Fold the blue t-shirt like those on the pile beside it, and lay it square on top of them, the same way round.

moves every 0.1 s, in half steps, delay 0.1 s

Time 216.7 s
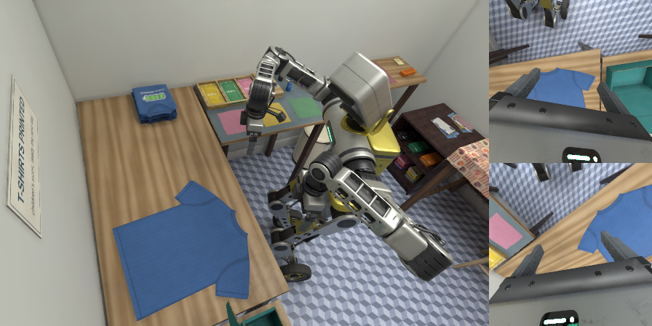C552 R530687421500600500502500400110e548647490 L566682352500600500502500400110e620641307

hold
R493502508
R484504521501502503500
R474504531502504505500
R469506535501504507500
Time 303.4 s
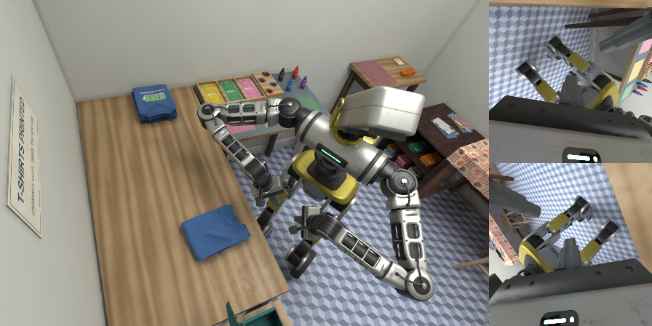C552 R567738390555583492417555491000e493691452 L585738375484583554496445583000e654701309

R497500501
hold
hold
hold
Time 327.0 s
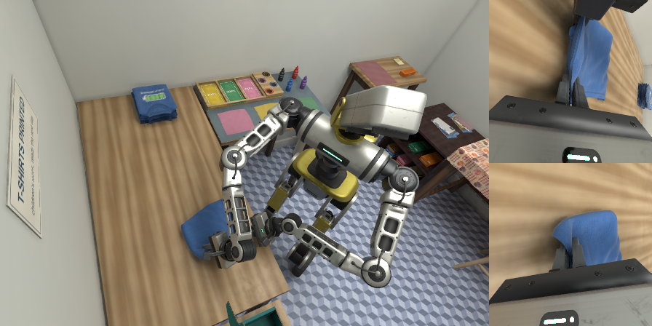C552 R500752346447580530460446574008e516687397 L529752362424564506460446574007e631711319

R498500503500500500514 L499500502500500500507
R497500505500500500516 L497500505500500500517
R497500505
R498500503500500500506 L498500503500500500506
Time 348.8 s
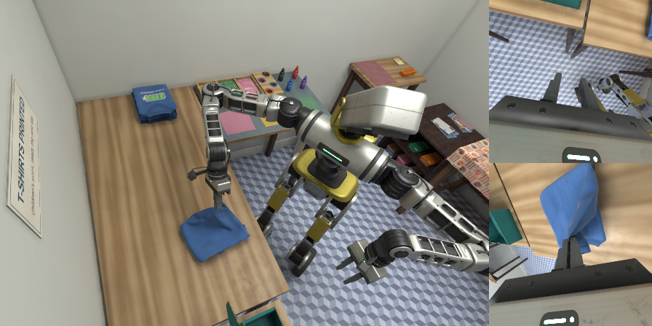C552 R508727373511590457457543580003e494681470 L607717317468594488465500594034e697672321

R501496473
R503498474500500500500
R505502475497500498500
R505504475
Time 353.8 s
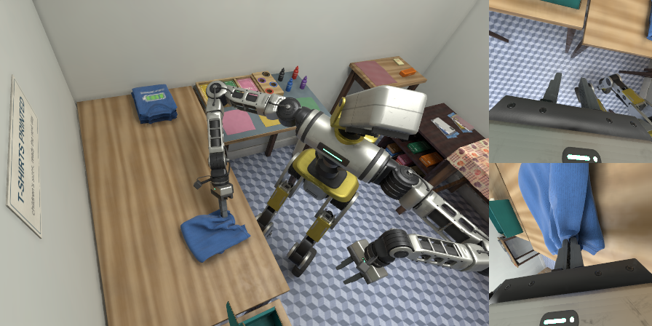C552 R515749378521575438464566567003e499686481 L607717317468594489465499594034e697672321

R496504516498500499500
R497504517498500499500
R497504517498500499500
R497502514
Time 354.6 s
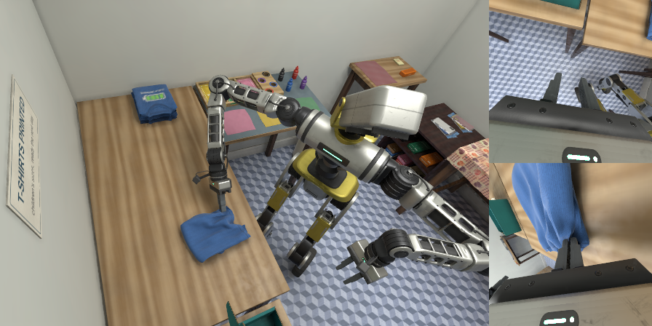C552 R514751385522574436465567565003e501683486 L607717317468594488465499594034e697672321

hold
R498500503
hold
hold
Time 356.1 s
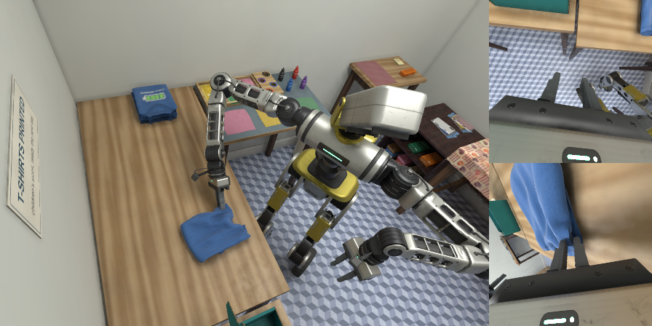C552 R512751387522574436465567565014e502681488 L602717320466593491475501597039e693671318

R496492507 L476498510499514502500
R493484512500500500504 L475500511499516502504
R492480514 L475500511499516502500
R491480516500500500503 L474500511498516503503
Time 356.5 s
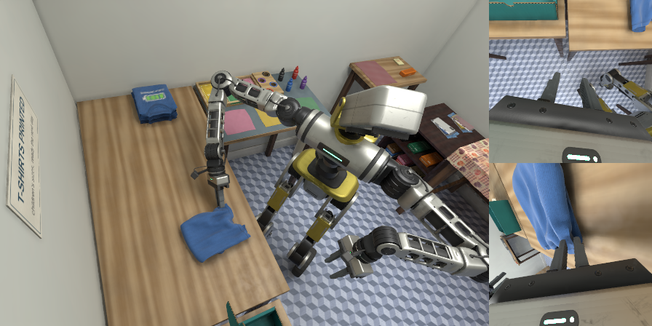C552 R512749389522574436465567565017e503680490 L597717322464593494486501599039e688671315

R493480517 L473498512498516503500
R494482515500498500500 L472498514499516502500
R497486510501494503500 L469502515499518502500
R498492503501490507503 L469504515498518503503
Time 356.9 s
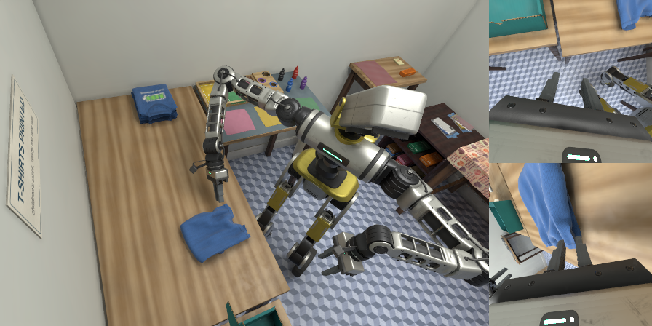C552 R510745392522574436464567565020e505677493 L591717325462592497498502600042e683671313

R502492501499486511500 L469502515498518503500
R503490502498486512503 L468500517499518502500
R503490502498484512500 L467502518499520502500e465494490
R503490502499482513500 L466504520498520503503e466494490
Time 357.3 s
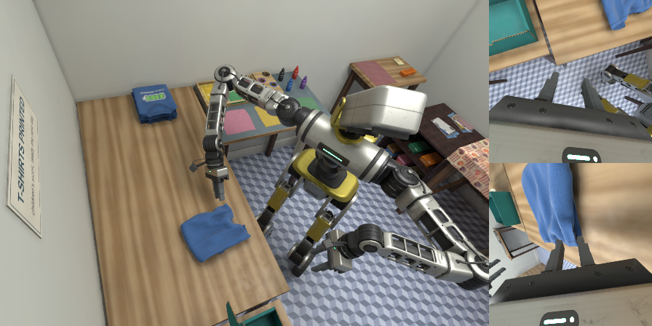C552 R510743393522575438454564561026e505676494 L584717328460592501512503599045e676671310

R503488502499482513500 L466504520498520503500
R503488502498480515505 L466506520498520503500
R502490501500478516500 L465508522498520503500
R504488500499478518503 L465508522496520503504
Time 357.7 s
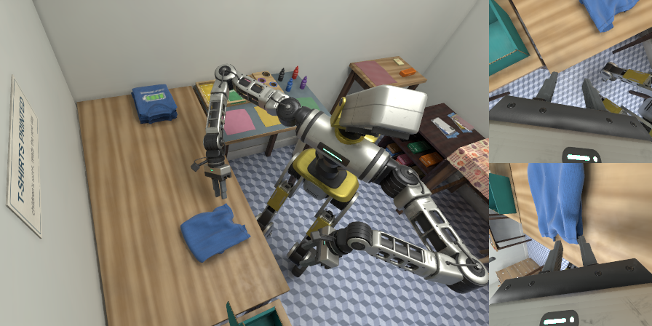C552 R511740393523577440439559553031e506675494 L577718332459591506527505596048e669671308

R504488500499478518500 L465510522497520501500
R504488500499476518504 L465512522499520502500
R504488497498474520500 L464512524498520503500
R504490497498474520503 L464510524498520503503
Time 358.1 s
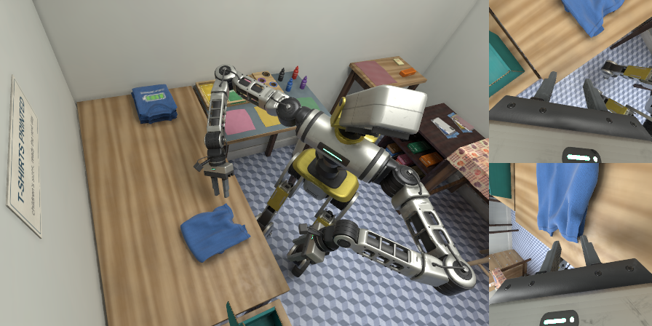C552 R512738394522580444424550541038e505675494 L569720337459591511541507591052e660672307

R505492498498474520500 L464510524498520503500
R506492497498474520504 L462510523498520503500
R507492495498474520500 L462512523498518503500
R507494495500474521503 L461514524499518502503e455502503
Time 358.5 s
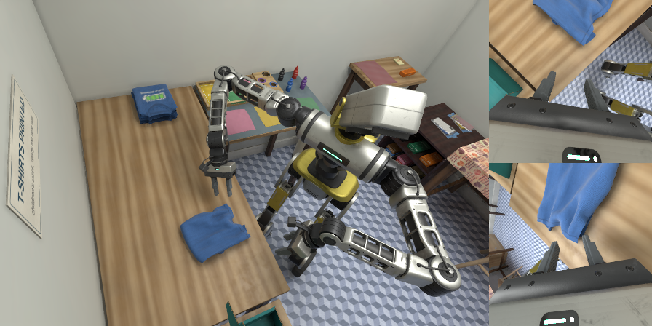C552 R513736393521582447412540526045e504676493 L562722341459590515553509585055e651674306

R507496495499474522500 L464516524499518502500
R507496495497474521503 L466514524498518503500
R508498493498474520500 L469516524498518503500
R508498493498474520504 L467516523499518502503
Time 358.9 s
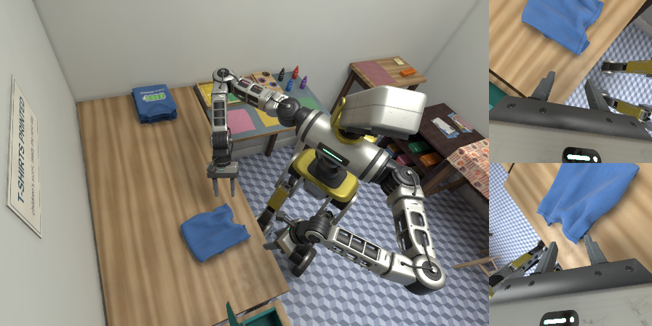C552 R514735392518585450403525507051e503677491 L554726346460589520564511576058e641676307

R509500491498474520500 L470516522499516502500
R509502491499476518500 L471516523498516503500
R509502491499478518500 L472514521498516503500
R508504490499478518505 L470512520499514502500
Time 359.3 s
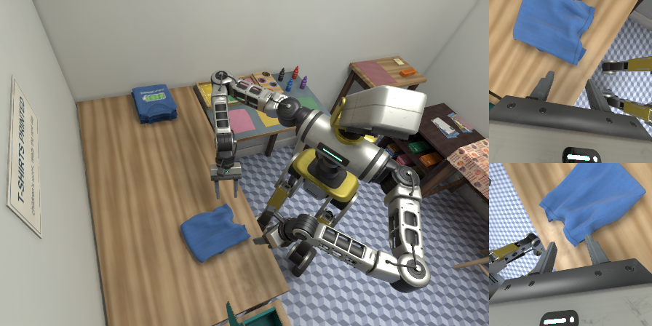C552 R516735390515586452401510488055e502679488 L547729351461589524573513567061e633678309

R506504490500478516500 L472512521499514502500
R508504490498480515500 L473514519499514502503
R507504492498482515500e493498487 L475514516499512502500
R508504493499482513504 L476512514499512502500
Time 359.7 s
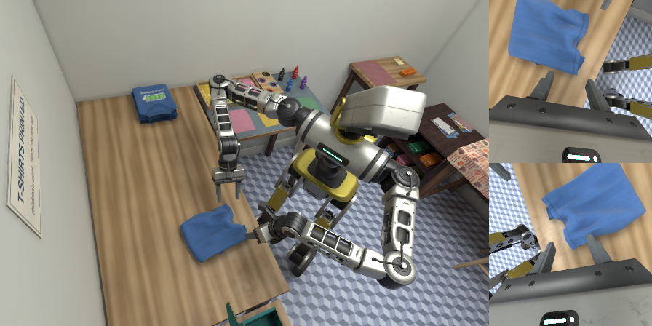C552 R518735388511588453405496470060e500681485 L540732356463589528581515557063e626681311

R507502492499482513500 L478510515499512502500
R506504494499484511500 L480510516499510502500
R504502493499486511500 L482508515499508502500
R504502493500490509500 L484508512499508502505
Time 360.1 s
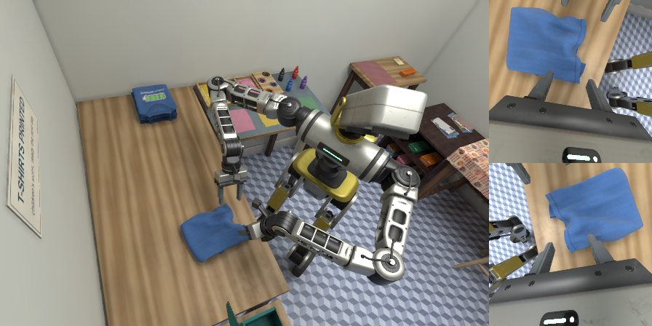C552 R519736387509588454410488459064e499681482 L536735359465589530585516551064e621682314

R502502497500494504500 L490506506
R501500498499498502505
L500500500500500500497
R500500500500500500500
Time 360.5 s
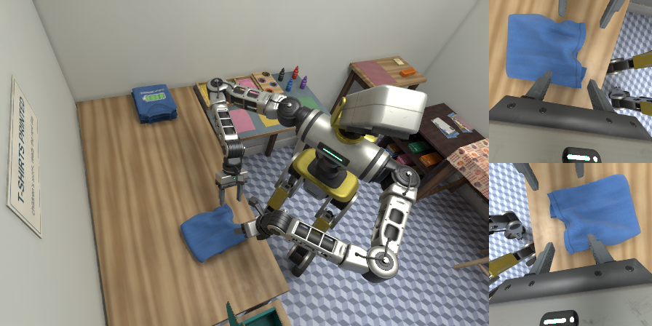C552 R520737386507588454413483453066e498682481 L533736361466588531587517547069e618683315

R500500500500500500497
hold
hold
R499516502501498498494 L501516503500498500495
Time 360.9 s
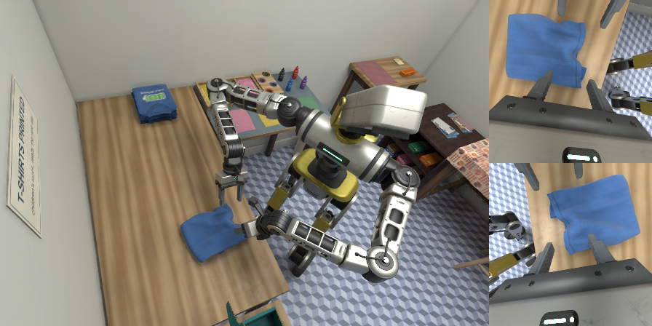C552 R520736386507588454413482453066e498682481 L533736361466588532587517547066e618683315

R497532501501494498500 L502532505501496498500
R496538500501494498500 L501538507501494498500
R497534501501494498500 L500536504501494498500
R497530501 L502532505501496498500
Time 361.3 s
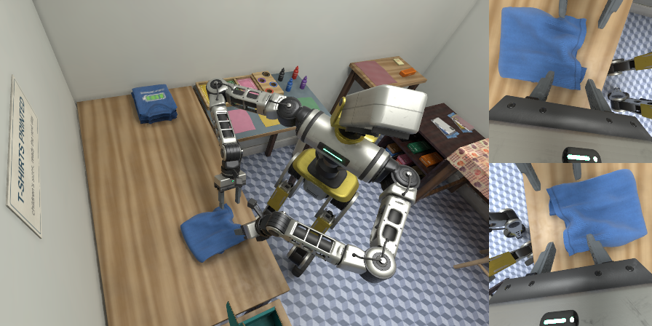C552 R519742386509589455415484451060e498683480 L533741362466589531586516549061e618686316

R497528501501496498500 L503530504501496498500
R496528500501496498500 L503528504501496498500
R497526501501496498500 L501524503500496500500
R497522501500496500500 L501522503500496500500
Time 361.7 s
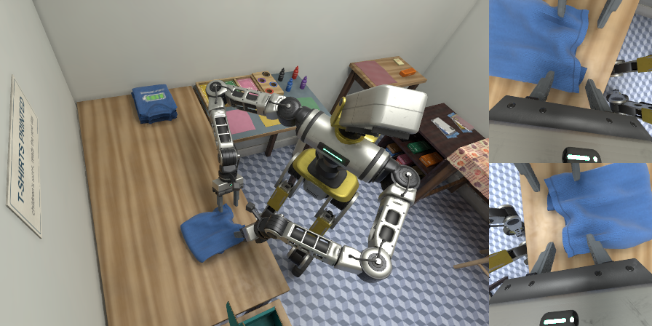C552 R519747386512589456416485448060e498685480 L534747363466589531584515552061e618689317

R497520501500496500500 L501522503501496498500
R497518501 L499520502
R499516502501498498500 L499516502500498500500
R500514500 L502512501500498500500
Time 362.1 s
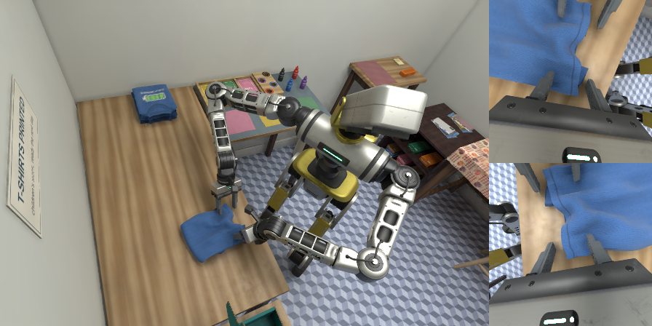C552 R518753386513589456417486446060e498687479 L534753364466589530583514554061e617691317

R498512499500498500500 L502512501
R498510499 L500510500500498500500
R500508500 L499508502
hold
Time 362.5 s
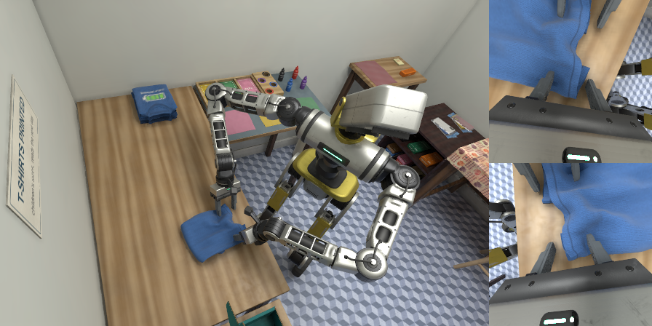C552 R518755386514589456418486445060e498687478 L534755364465589530582514555061e617693318

R500506500 L501506503501500498500
hold
hold
R498506499501500503503 L500504500496500503503
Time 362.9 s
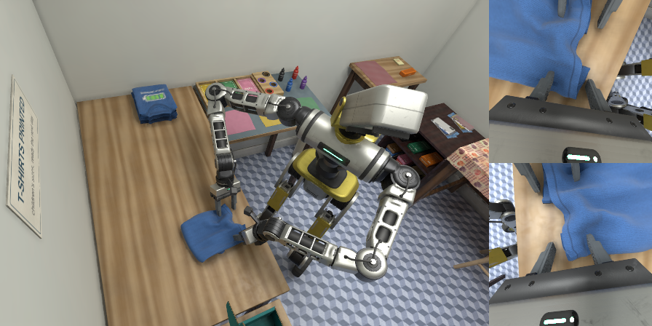C552 R518755386514589456418486444060e498687479 L534755364465589530582513556061e617693318

R497506498499500502494 L497504498494500506495
R498506499498500503500 L497506498497500505500
R493506496498500503496 L493506496498500503491
R491506495498500503500 L493506496498498503500
